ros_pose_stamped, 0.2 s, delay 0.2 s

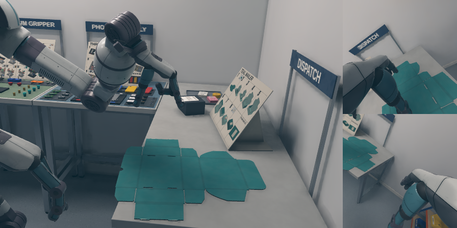R 454 -524 1084, 0 0 -100, 100 0 0, 119, tips 21 -14 152, 29 130 154, 6 122 154. L 691 -52 1125, 0 0 -100, -100 0 0, 83, tips 21 14 152, 22 -126 154, 8 -54 93. Base. Camera 705 -994 1447, 2 93 -36, 100 -1 4
right_pose: {position: {x: 0.4540, y: -0.5241, z: 1.0843}, orientation: {x: 0.707, y: 0.707, z: 0.002, w: 0.002}}
right_gripper: {position: 0.1189}
right_thumb: {thumb_x: 0.0213, thumb_y: -0.0135, thumb_z: 0.1519}
right_index: {index_x: 0.0286, index_y: 0.1295, index_z: 0.1535}
right_middle: {middle_x: 0.0057, middle_y: 0.1221, middle_z: 0.1544}
left_pose: {position: {x: 0.6914, y: -0.0525, z: 1.1254}, orientation: {x: -0.707, y: 0.708, z: 0.001, w: 0.002}}
left_gripper: {position: 0.0833}
left_thumb: {thumb_x: 0.0214, thumb_y: 0.0138, thumb_z: 0.1519}
left_index: {index_x: 0.0218, index_y: -0.1256, index_z: 0.1541}
left_middle: {middle_x: 0.0082, middle_y: -0.0543, middle_z: 0.0932}
base: {forward: 0.0000, left: 0.0000, turn_left: 0.000}

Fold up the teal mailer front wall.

right_gripper: {position: 0.0839}
right_thumb: {thumb_x: 0.0213, thumb_y: -0.0134, thumb_z: 0.1520}
right_index: {index_x: 0.0216, index_y: 0.1295, index_z: 0.1525}
right_middle: {middle_x: 0.0082, middle_y: 0.0547, middle_z: 0.0983}
left_gripper: {position: 0.0839}
left_thumb: {thumb_x: 0.0214, thumb_y: 0.0135, thumb_z: 0.1519}
left_index: {index_x: 0.0216, index_y: -0.1295, index_z: 0.1525}
left_middle: {middle_x: 0.0082, middle_y: -0.0536, middle_z: 0.0937}
base: {forward: 0.0000, left: 0.0002, turn_left: 0.000}
